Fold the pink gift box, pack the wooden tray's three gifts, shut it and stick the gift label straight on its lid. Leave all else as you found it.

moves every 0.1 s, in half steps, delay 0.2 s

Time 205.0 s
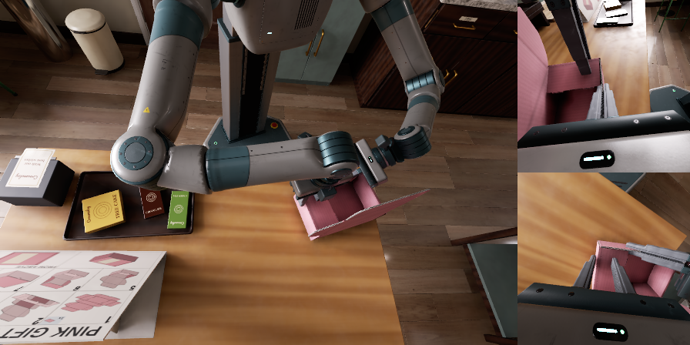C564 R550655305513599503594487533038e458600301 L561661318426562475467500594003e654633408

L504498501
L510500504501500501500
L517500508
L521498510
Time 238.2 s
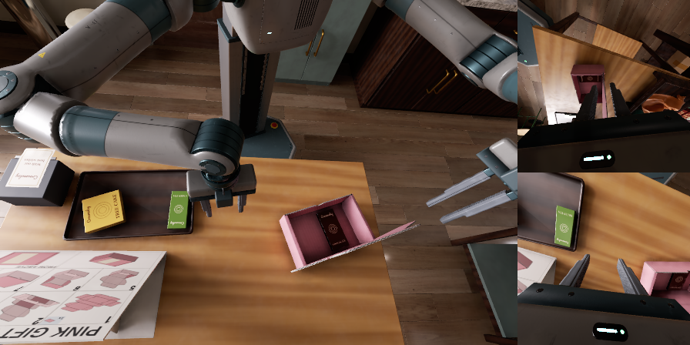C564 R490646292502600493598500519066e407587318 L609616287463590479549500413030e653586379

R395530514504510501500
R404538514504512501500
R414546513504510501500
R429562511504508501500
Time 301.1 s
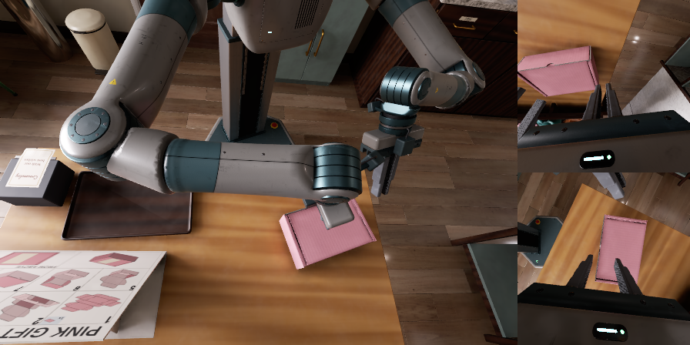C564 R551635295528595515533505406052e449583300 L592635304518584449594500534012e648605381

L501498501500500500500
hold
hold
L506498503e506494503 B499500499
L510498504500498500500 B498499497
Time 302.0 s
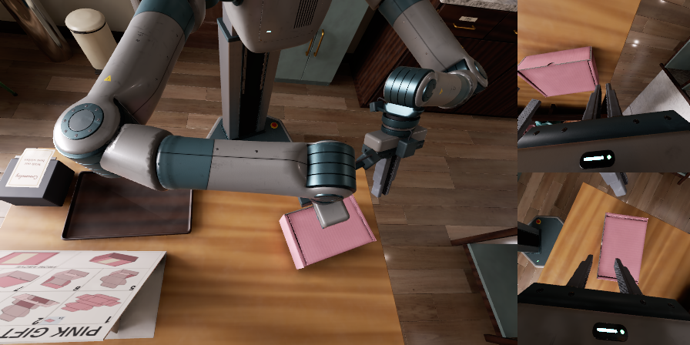C564 R548634295528595514532505405052e447582301 L592635304518585450594500534012e648604381

L541498507500494500500 B494498489
L544498507500494500500 B493498487
L548498508500494500500 B492497485
L554498508500492500500 B492497484
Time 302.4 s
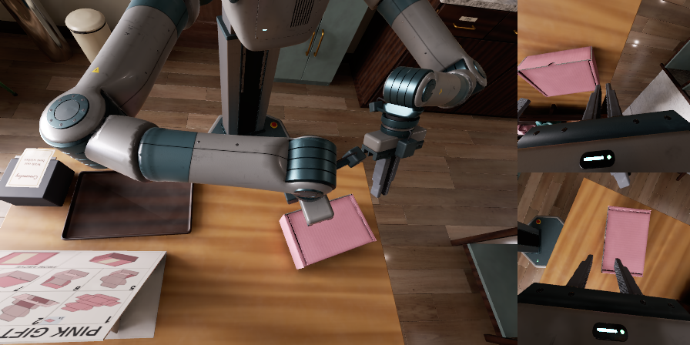C564 R542634296528595514529505404052e441582304 L591635304517585450594500534012e647604381

L558498510499490499500 B492497483
L564498510499490499500 B491497482
L568498511500490500500 B490497481
L571498511500490500500e540492537 B489496480
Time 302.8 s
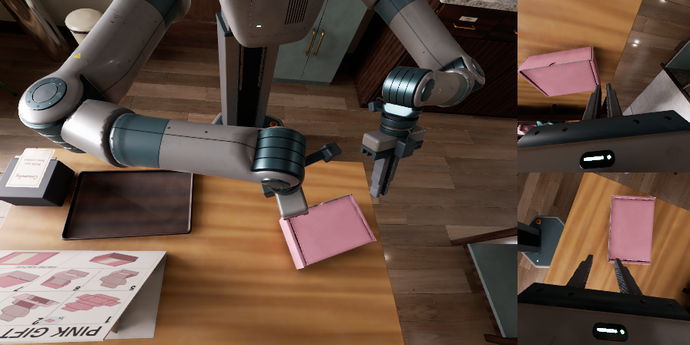C564 R531634297529595512524505403052e432582311 L591635304517585450594500533012e646604382

L574498511500490500500 B489496479
L574498511500488500500 B489496478
L579498511500488500500 B488496477
L582498511500488500500 B488496477
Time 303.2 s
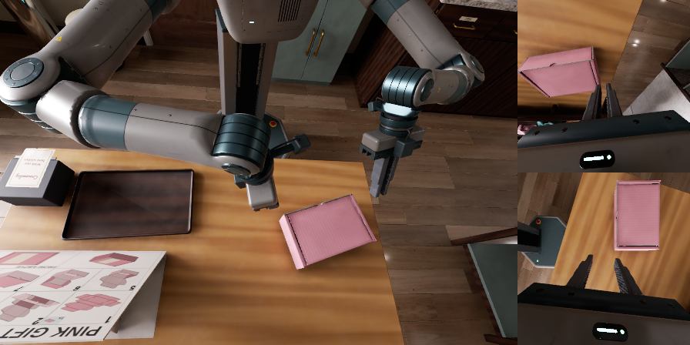C564 R518634301530595510518505402052e420583320 L590635304517585450594500533012e646603384

L582498514500488500500 B488496476
L583498513500488500500 B488496476
L585498511500486500500 B488496476
L586498513499486499500e540488545 B488496476
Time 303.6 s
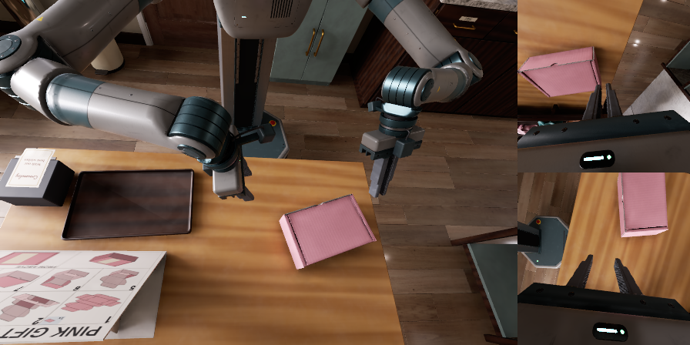C564 R504634305530595508511505401052e408583331 L590635304517585450595501533012e645602385

L583498513499488499500 B487496476
L583498513500488500500 B487496476
L582498514500488500500 B488496476
L582498511500488500500 B488496477
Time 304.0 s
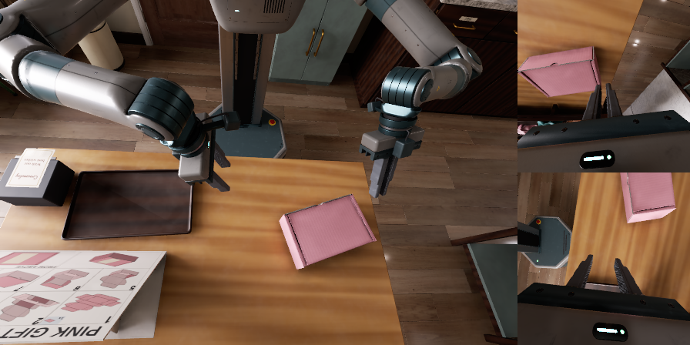C564 R490634310531595506504505400052e396582344 L590635304517585450594500533012e643601388

L579498511500488500500 B489496478
L576496511500488500500 B489496478
L574496511500488500500 B489497479
L571498511499490499500 B489497480
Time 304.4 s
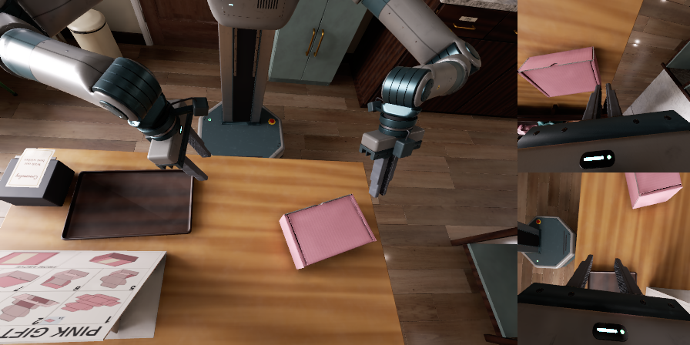C564 R477634317531595503497505400052e385582357 L590635304517585450594501533012e642599390

L569498510499490499500 B490497481
L565498508500490500500e527486530 B491497482
L561498507500490500500 B492497483
L555498507500492500500 B492497485
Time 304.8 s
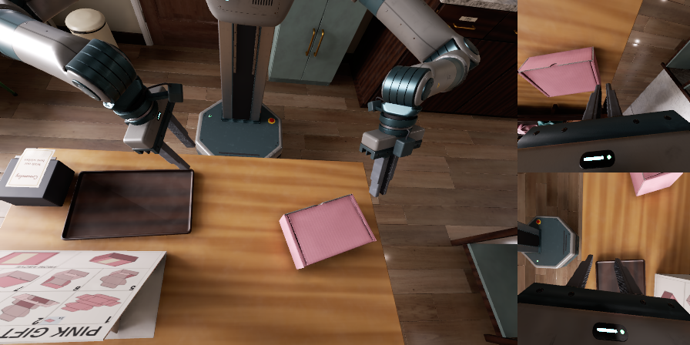C564 R466634323531595502490505401052e377582369 L591635304517585450594501533012e641598393

L549498507500492500500 B493497486
L545496508 B494498488
L540496508500494500500 B494498489
L535498507500494500500 B495498490
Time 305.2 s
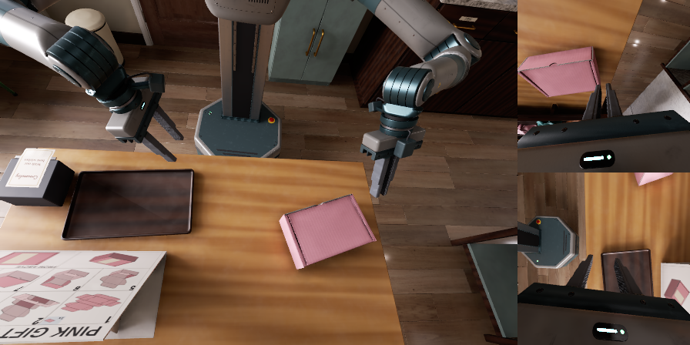C564 R458634328531595500486505401052e370583378 L591635304517585450594501533012e640596394

L528498506 B496499492
L521498504 B497499494
L517500503500498500500 B498499496
L511498503 B499499497
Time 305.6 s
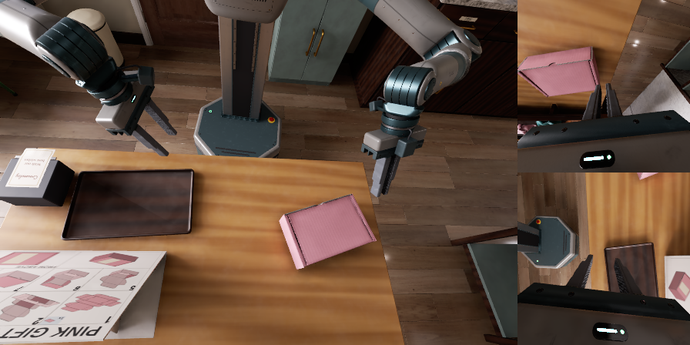C564 R453634331531595499483505402052e367582384 L591635304517585450594501533012e640595396

hold
L503498503
hold
hold
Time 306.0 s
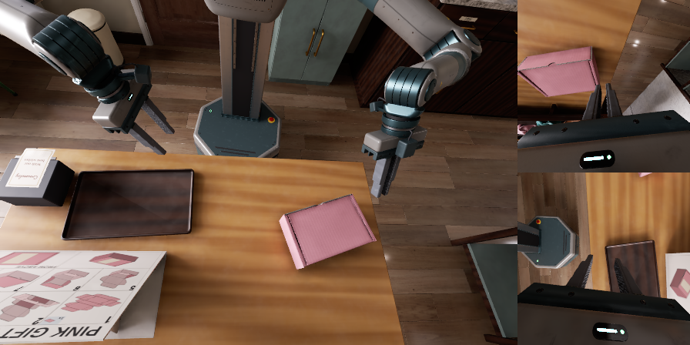C564 R452634332531595499482505402052e366583386 L592635304517585450594501533012e640595396

hold
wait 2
R500502503500502497500
R503506506501506493500
R506510508504510487500
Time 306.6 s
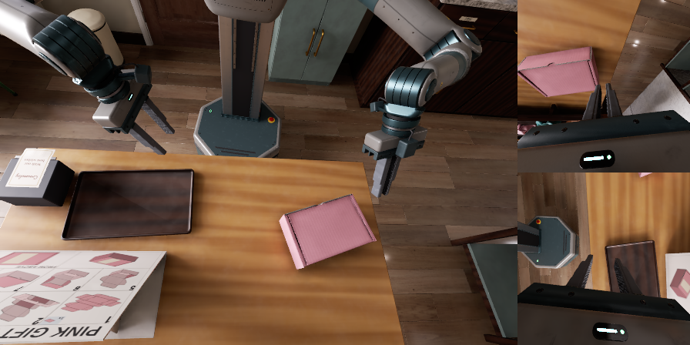C564 R452634332531595499482505402052e366582386 L592635304517585450594501533012e640595396

R508514511504514482500
R513520513507518476500
R514522514507524470500
R514522514510530465500e465542544
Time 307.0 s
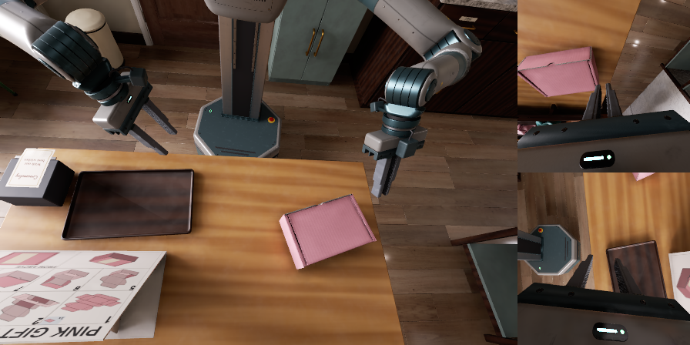C564 R453636333538592499477508403052e364585388 L592635304517585450594501533012e640595396

R513520516511536460500
R508518514516540456500
R501514513518546453500
R494512508518550451500
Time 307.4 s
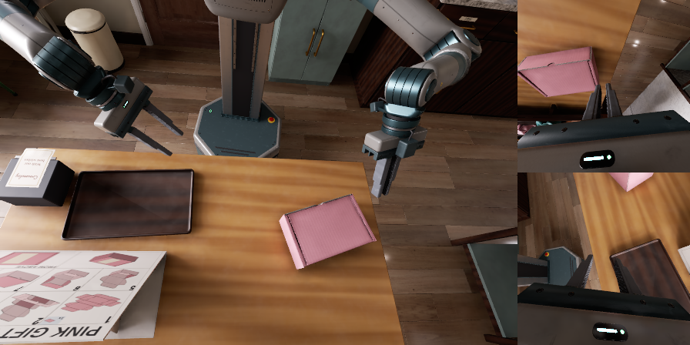C564 R456640335556583496463520409052e358592396 L592635304517585450594501533012e640595396

R483508506520556449500
R470502501521560448500
R456498499521562448500
R441496494524566448500
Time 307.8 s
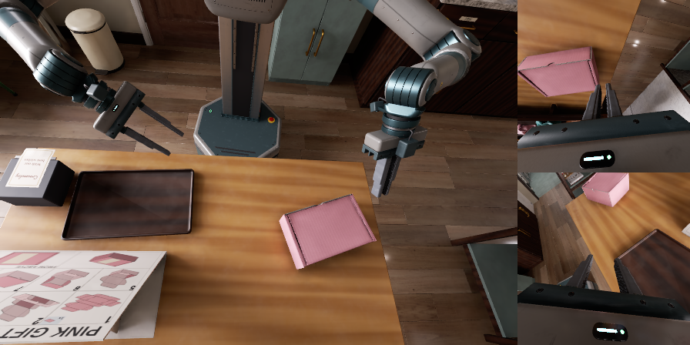C564 R455643336574565484447543427052e350601409 L592635304517585450594501533012e640595396

R426494492524568448500
R408494490524570451500
R395494492523570452500
R381494494521572453500
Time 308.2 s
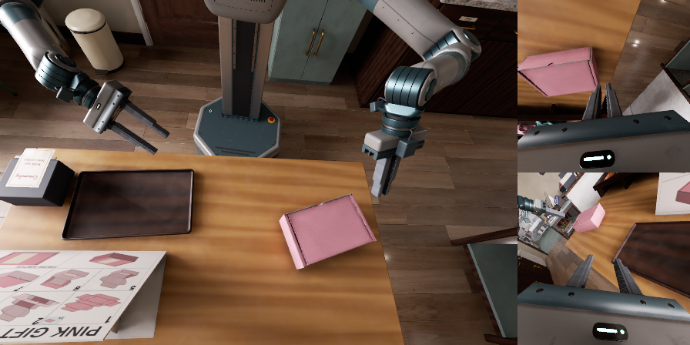C564 R444642335581545461441569458052e341605427 L592635304517585450594501533012e640595396

R370494497518572456500
R363494501518570459500
R359494506517568463500
R357494513514566466500
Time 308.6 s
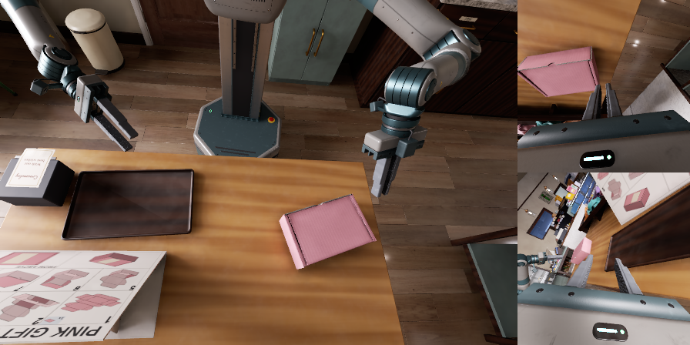C564 R424641334569531434452587491052e334601446 L592635304517585450594501533012e640595396

R357494518510562470500
R361494523508558475500
R370492525506554477500
R378488528506552480500
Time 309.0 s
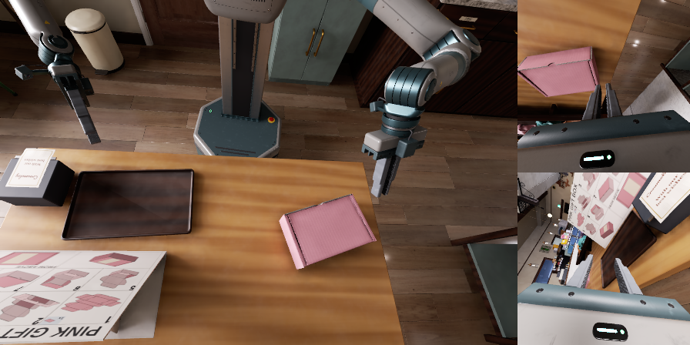C564 R400641335545526415471595514052e330593460 L592635304517585450594501533012e640595396

R390488531503546483500
R401488531503542486500
R415488528500536489500
R428488527500530492500
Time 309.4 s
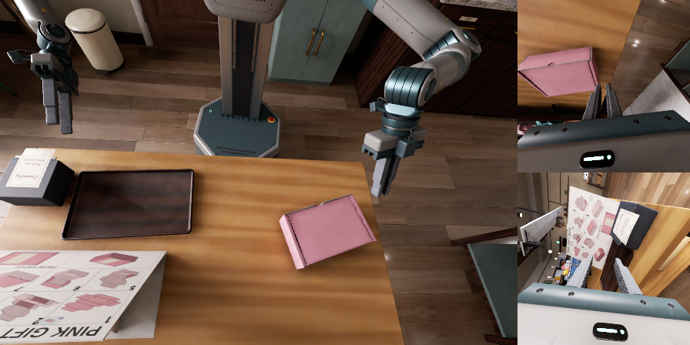C564 R379639340522525406488597523052e328582468 L592635304517585450594501533012e640595396

R442488521499524493500
R456490518500518494500
R469494514500514497500
R482496510
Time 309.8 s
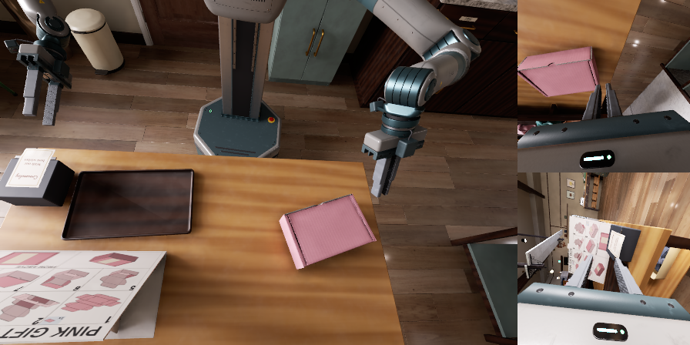C564 R367637344507524403497597524052e328574471 L592635304517585450594501533012e640595396

R492496506
hold
hold
R497518500494500500491
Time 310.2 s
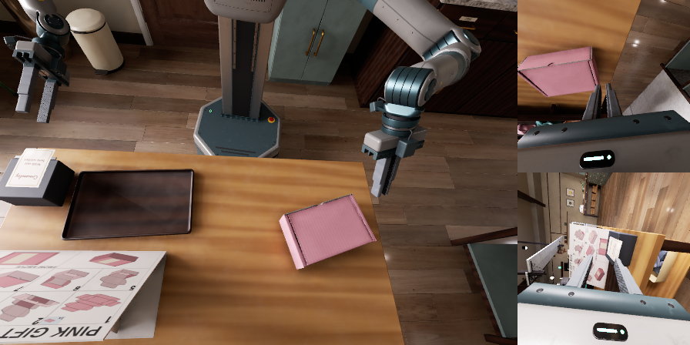C564 R364637345502524403499597524052e328572471 L592635304517585450594501533012e640595396

R496538496487500499500
R494554492483500500491
R497554489482500499500
R497546486480500500496
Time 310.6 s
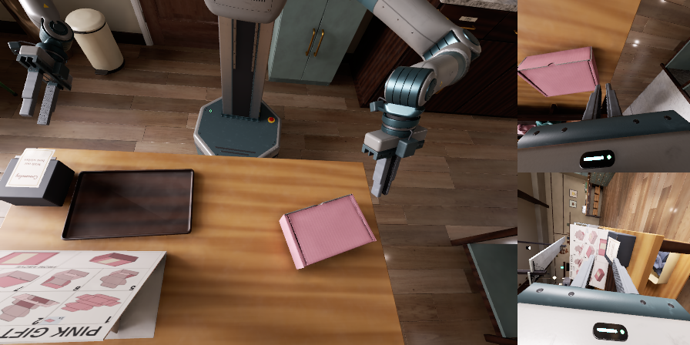C564 R363641345502520402500598520033e328575471 L592635304517585450594501533012e640595396

R499538482482500499500e513586490
R499532476483500500500
R499528470486502500500
R499522459489502500500
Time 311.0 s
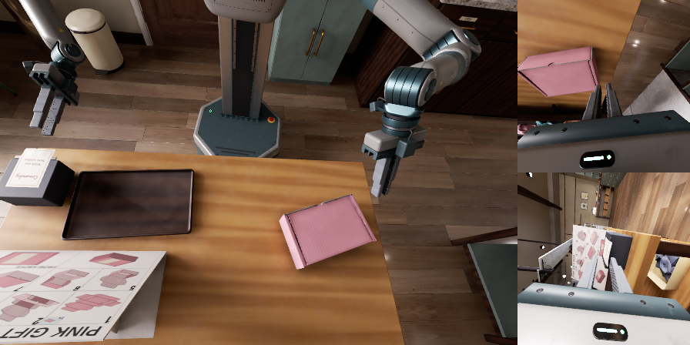C564 R363649341503510400500600510030e329588468 L592635304517585450594501533012e640595396

R501516451492500500500
R501508462494500500500
hold
hold
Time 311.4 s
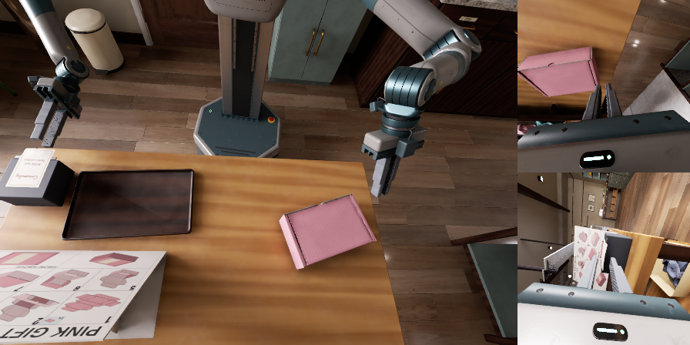C564 R362653334503503400500600503030e332601466 L592635304517585450594501533012e640595396

R501498501
hold
hold
R503498494500500500491
R501498487
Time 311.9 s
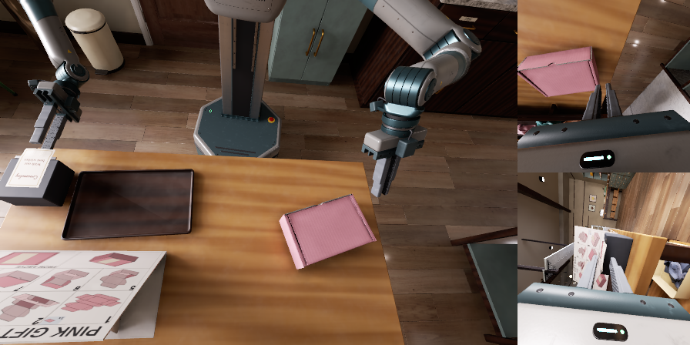C564 R362653333502502400500600502030e333604465 L592635304517585450594501533012e640595396

R503498483499500501491
R503498480
R504498479
R506498480
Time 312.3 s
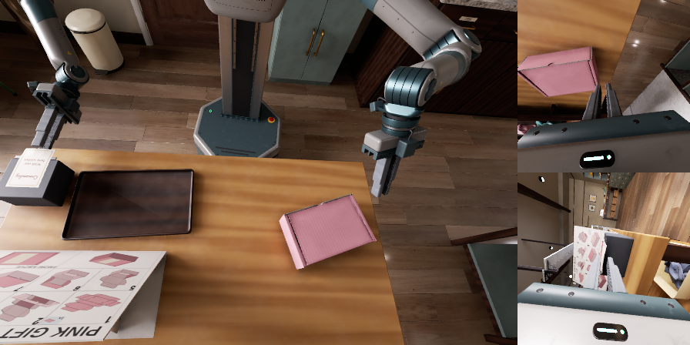C564 R363653331502502400500600502016e333606464 L592635304517585450594501533012e640595396

R503498486
hold
hold
hold
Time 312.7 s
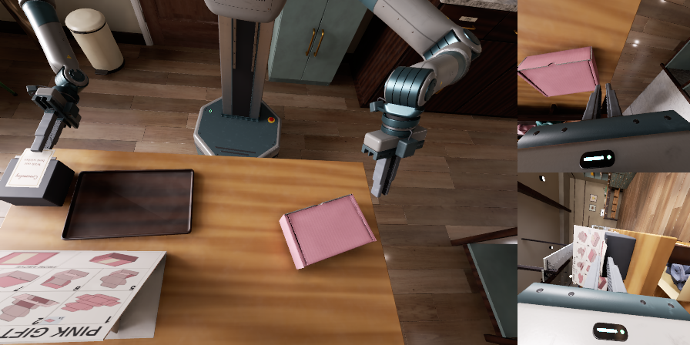C564 R363653327502502400500600502016e334608462 L592635304517585450594501533012e640595396

R501498501500500500493
hold
hold
R500498503500500500497
hold
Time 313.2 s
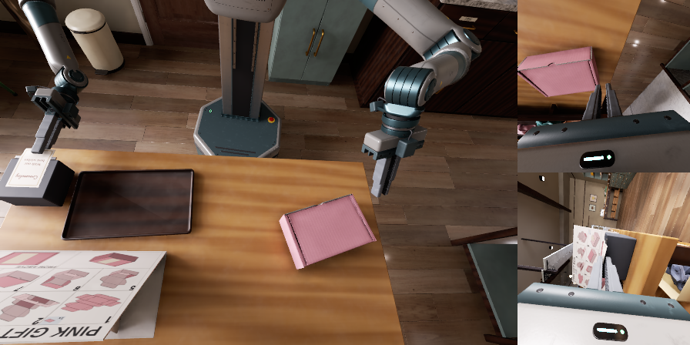C564 R363653327502502400500600502007e335609462 L592635304517585450594501533012e640595396

hold
hold
hold
hold
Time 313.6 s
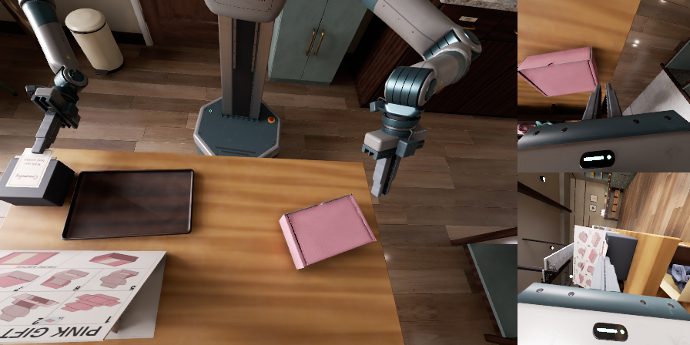C564 R363653327502501400500600501000e335609462 L592635304517585450594501533012e640595396

hold
hold
hold
hold
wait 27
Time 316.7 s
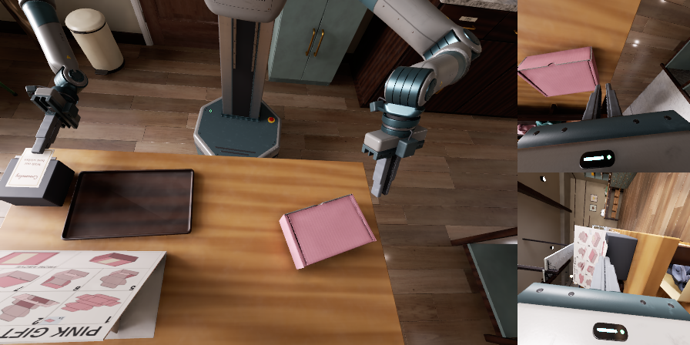C564 R363653327502501400500600501000e335609462 L592635304517585450594501533012e640595396

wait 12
R501500501503500500500
R500498500506500500500
R501494499508500500500
R501490499511500500500
R501486496511500500500
R501484496511500500500
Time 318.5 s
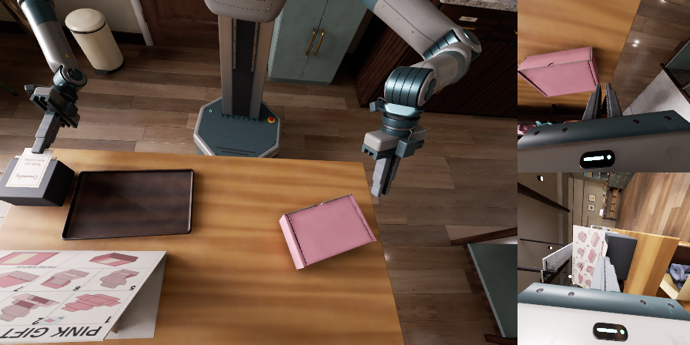C564 R363653327502504400500600504000e334607462 L592635304517585450594501533012e640595396

R501484493508500500500
R501486493508500500500
R501488493508500500500
R501488493508500500500
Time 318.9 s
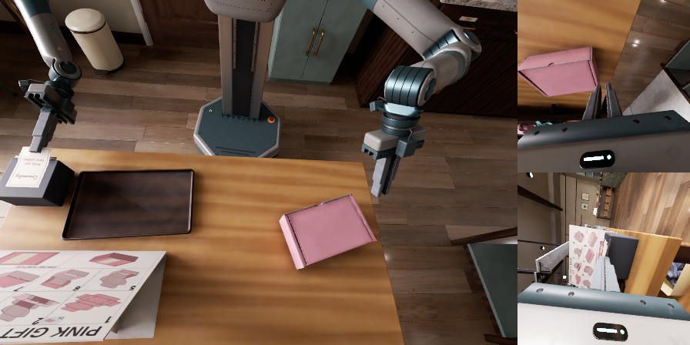C564 R363651327502510401500599510000e333603462 L592635305517585450594501533012e640595396

R500488494508500500500
R501490496
R501488496506500500500
R501488496506500500500
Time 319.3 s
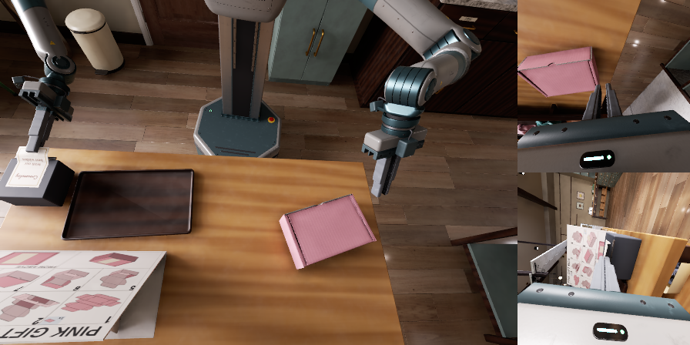C564 R363649325502515401500599515000e332600461 L592635304517585450594501533012e640595396

R503484497506500500500
R501484499506500500500
R501484499
R501484499503498500500
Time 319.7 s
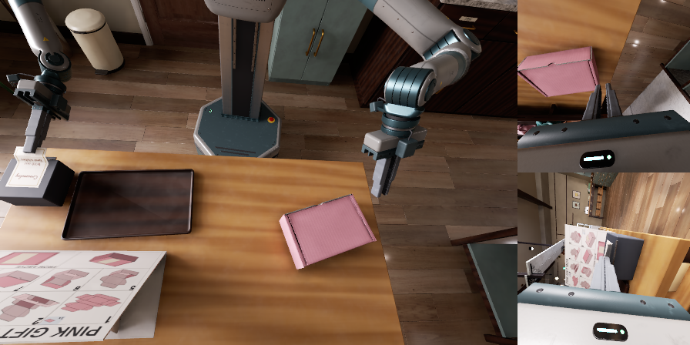C564 R363647324502519402500598519000e331598461 L592635304517585450594501533012e640595396

R503484497503498500500
R503484497503500500500
R501484496503500500500
R501484496
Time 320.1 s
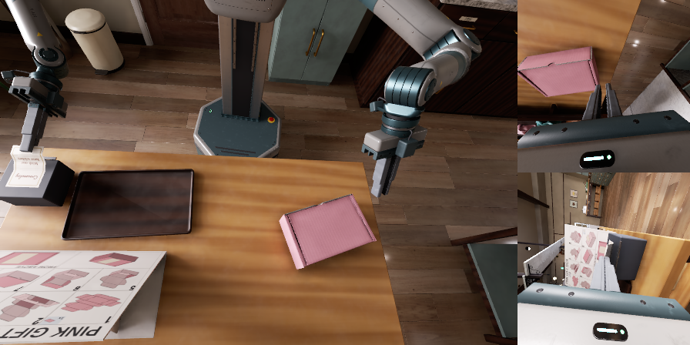C564 R363645324502521402500598521000e331595461 L592635304517585450594501533012e640595396

R501484496
R501484496
R501486496503500500500
R501484496
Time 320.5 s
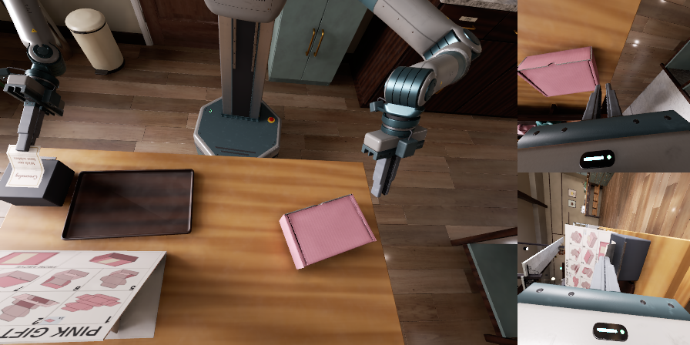C564 R363643323502522403500597522000e331594460 L592635304517585450594501533012e640595396

R501484496
R501484499
R501484499503500500500
R501482499
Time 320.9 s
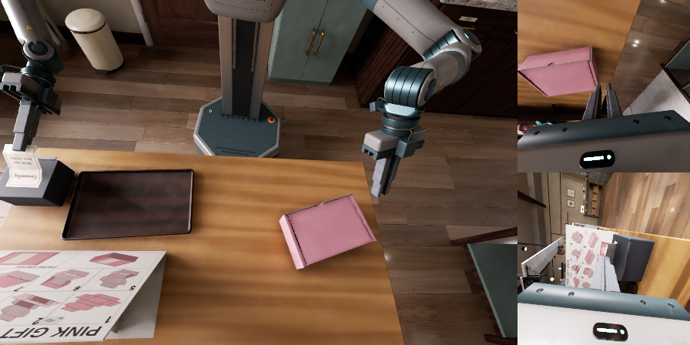C564 R363640321502524403500597524000e330593459 L592635304517585450594501533012e640595396

R501484499
R500484500
R499484499
R500484500503500500500
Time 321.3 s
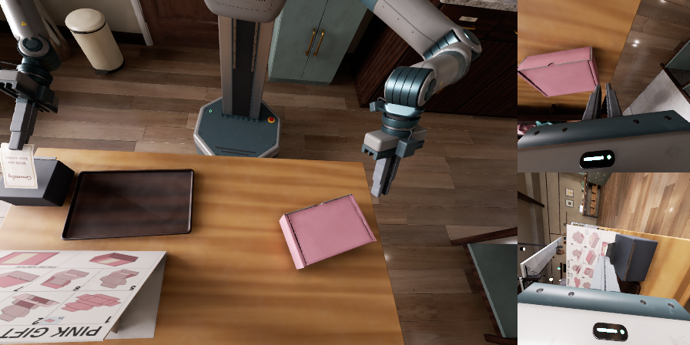C564 R364638321502525403500597525000e330592459 L592635304517585450594501533012e640595396

R500484500
R501484501
R501484501
R503484503
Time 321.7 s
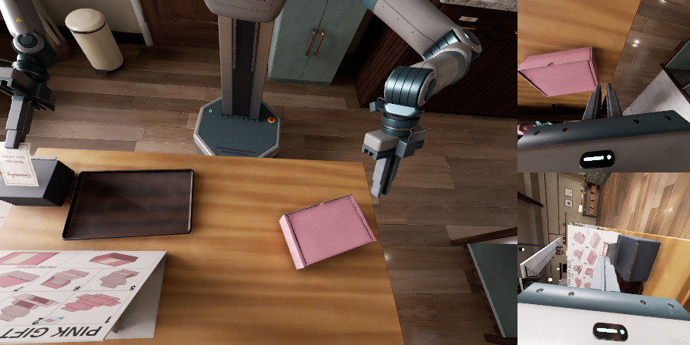C564 R363636320502526403500597526000e330590459 L592635304517585450594501533012e640595396

R501484501
R501482501
R500482503
R500482503
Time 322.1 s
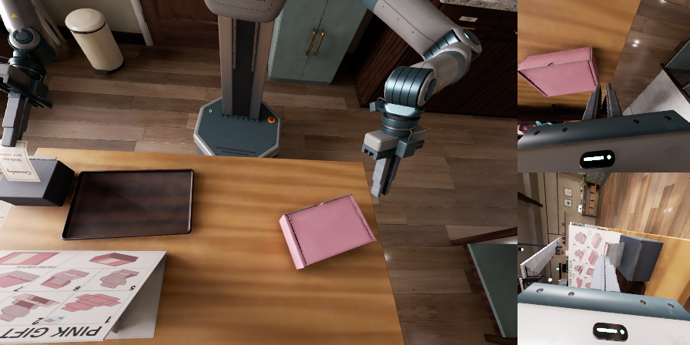C564 R364633320502526404500596526000e330589459 L592635304517585450594501533012e640595396

R500484503
R500484503
R500484503
R501482501
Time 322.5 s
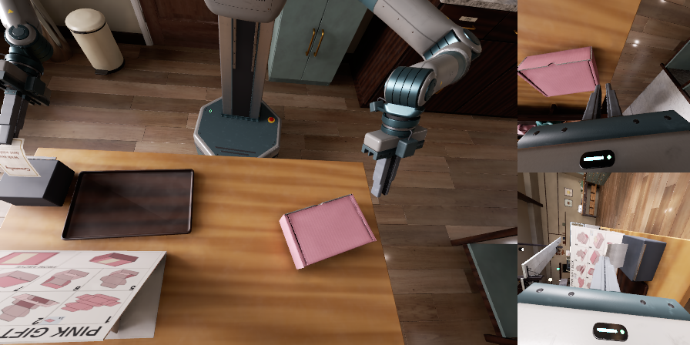C564 R364631320502526404500597526000e329587460 L592635304517585450594501533012e640595396

hold
R501492501
hold
hold
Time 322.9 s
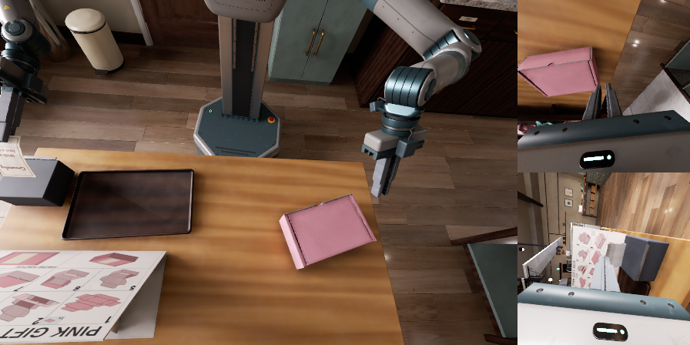C564 R364628320502526404500597526000e329586460 L592635304517585450594501533012e640595396

R513496504 L501498501500500500522
R525496508497498500500
R540494511
R548494514497496500500
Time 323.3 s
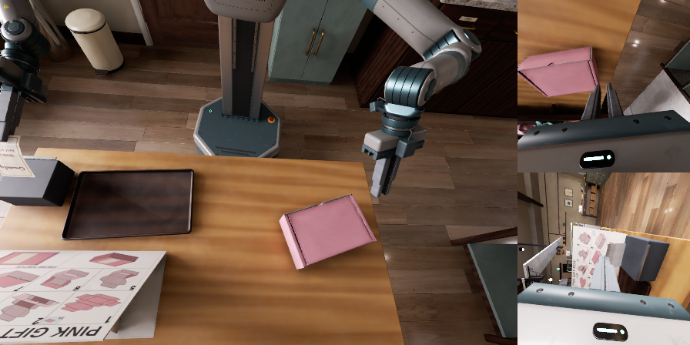C564 R364628320502526404500597526000e329586460 L592635304517585450594501533029e640595396

R562490514497496500500
R575490516496496499500
R589490516494496500500
R598490513494494500500
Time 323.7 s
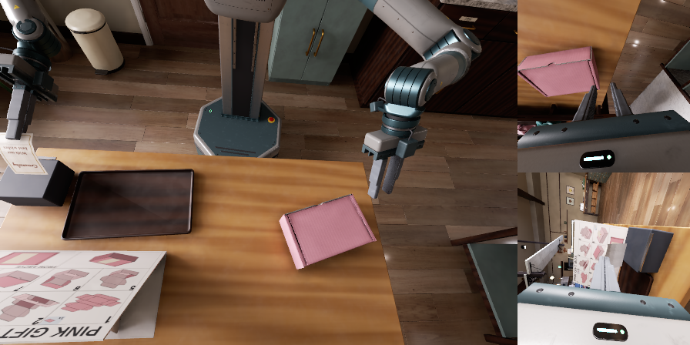C564 R372627322504525403499597525000e329588459 L592635304517585450594500533034e640595396

R605490506494494500500e516544453
R612492496496492499500
R616492483496492499500
R616496472497492500500
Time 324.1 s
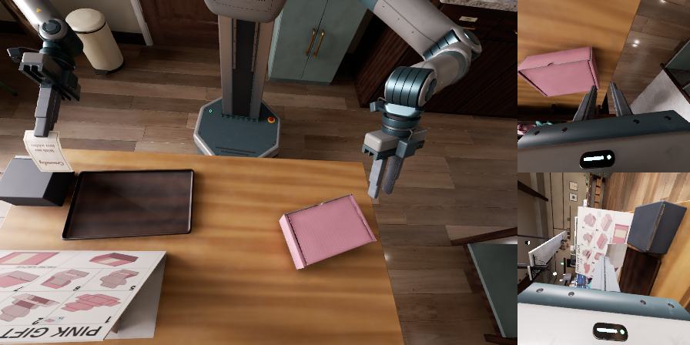C564 R387626324506522403499598522000e331594455 L592635304517585450594501533034e640595396

R612496462497492500500
R606494453497492500500 L500498503
R605494446497490500500
R606496439497490500500e558550400
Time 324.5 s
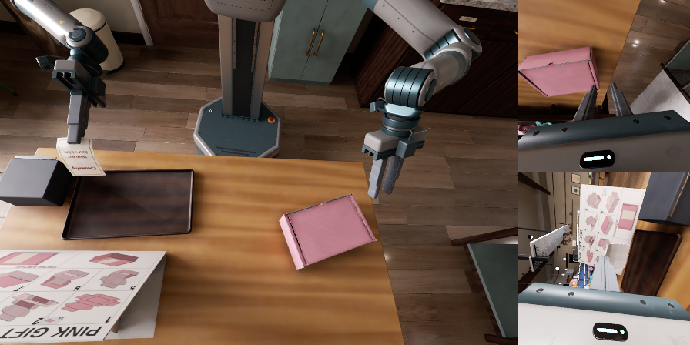C564 R407625320511520403498598520000e336605442 L592635304517585450594500533034e640594396

R607496432497490500500
R609496428499490499500
R609496425499492499500
R606496425499492499500
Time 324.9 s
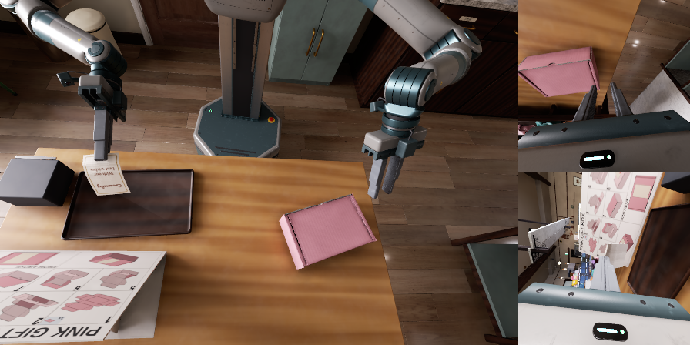C564 R424625309516518403497598518000e346614426 L592635304517585450594500533034e640595396

R603496425497492500500 L499498499501500501500
R599498426497492500500 L497498494504500501500
R600498428497492500500e582512415 L496496490506500503500
R602498426499490499500 L494496486508500503500
